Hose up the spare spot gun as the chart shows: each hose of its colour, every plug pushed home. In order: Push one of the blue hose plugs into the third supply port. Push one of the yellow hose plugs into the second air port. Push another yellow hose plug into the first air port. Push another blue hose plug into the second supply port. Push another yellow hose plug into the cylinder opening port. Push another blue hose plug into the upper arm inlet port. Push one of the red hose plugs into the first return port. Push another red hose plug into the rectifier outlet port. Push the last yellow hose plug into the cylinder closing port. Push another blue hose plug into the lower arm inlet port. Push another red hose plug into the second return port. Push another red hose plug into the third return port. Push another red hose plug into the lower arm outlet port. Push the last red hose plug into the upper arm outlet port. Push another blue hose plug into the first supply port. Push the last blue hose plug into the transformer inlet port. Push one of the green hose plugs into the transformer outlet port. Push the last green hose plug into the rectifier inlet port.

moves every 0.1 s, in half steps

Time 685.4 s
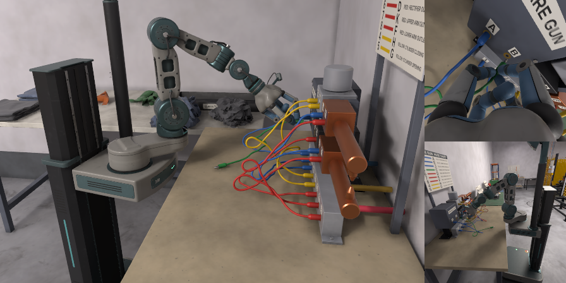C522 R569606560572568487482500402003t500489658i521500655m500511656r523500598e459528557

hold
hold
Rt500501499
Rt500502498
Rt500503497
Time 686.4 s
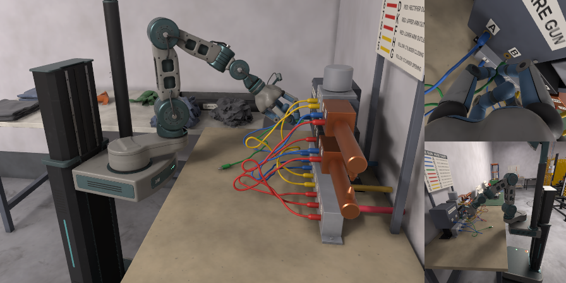C522 R569606560572569488484500401003t500488658i521500655m500510656r523500598e459528557

R509496496501488506500
R511494495502486508500
R510496498502486508500
R505498497502490504500
hold
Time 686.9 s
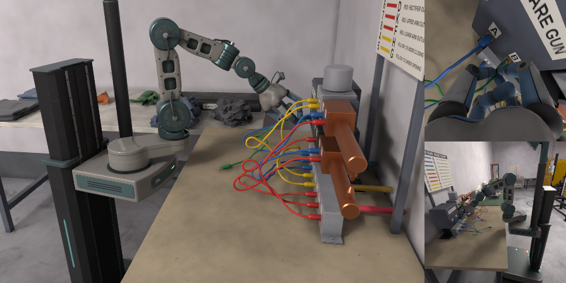C522 R571605559569572496494500400003t500488658i521500655m500510656r523500598e461528553

hold
hold
R502500499
R503502496
R506506495
R508510494
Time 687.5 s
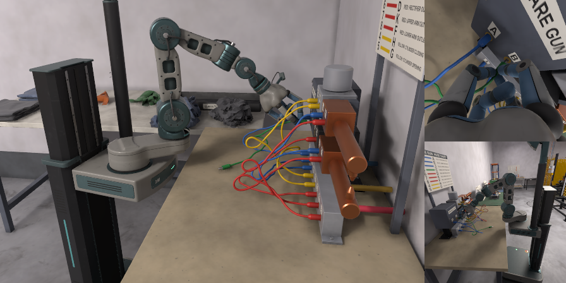C522 R571606558569572496494500400003t500488658i521500655m500510656r523500598e462528553

R506510495
R505506496
R505502496
R505500497t500502500
R505500497t500504499m500492496
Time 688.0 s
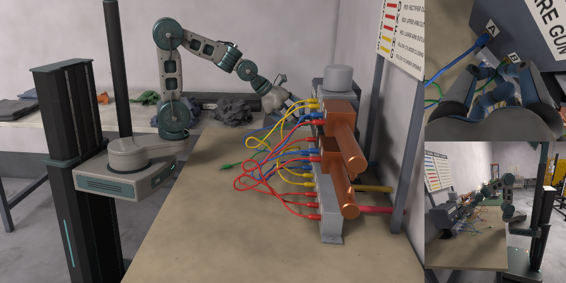C522 R573607558569572496494500400003t500488658i521500655m500510656r523500598e464528552

Rt500506499
R504500498t500508497
Rt500510496m500491495
Rt500511495m500490495
hold
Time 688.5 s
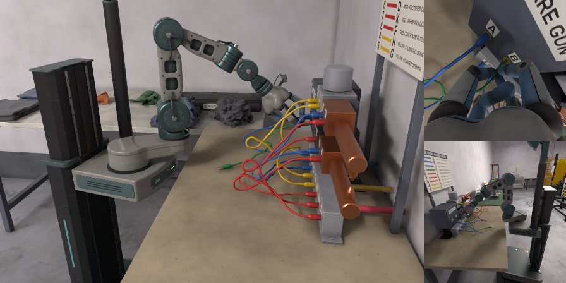C522 R573607558569572496494500400003t500490659i520500655m500512657r523500598e464528552

hold
R506498499500502500500
R510498502500506500500
R516500501500506500500
R522500499500504500500
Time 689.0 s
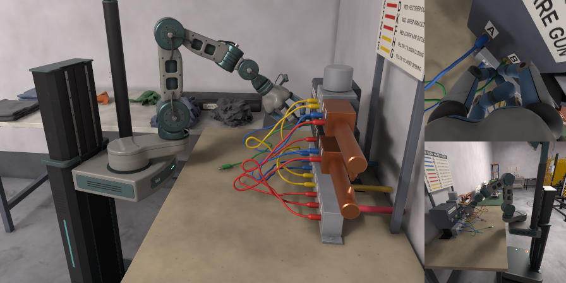C522 R573607558569573494492500400003t500490659i520500655m500512657r523500598e466528553

R524502495t500501498
R531498495t500501497m500490495
R534500493t500502495
R534500493t500505495
R528500498t500512493
